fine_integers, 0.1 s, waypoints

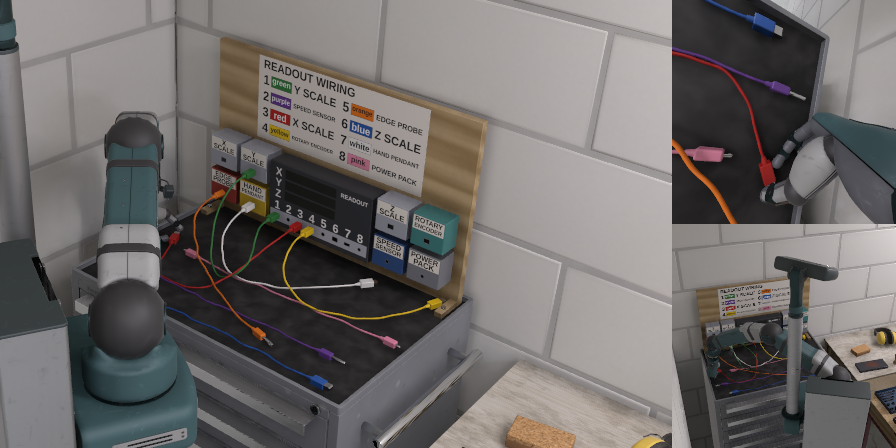R 306 628 7, 64 8 -76, -76 17 -63, 18, tips 12 8 124, 20 43 118, 5 40 64. Base. Camera -255 -1235 1118, 41 78 -48, 90 -43 6
30590,62772,737,-16369,18941,-5088,1807,1243,836,12434,2033,4292,11769,506,3995,6382,0,0,0

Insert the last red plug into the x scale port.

31062,62778,829,-13735,21207,-5069,1832,1210,801,12449,2032,4277,11760,503,3953,6436,-9,0,11
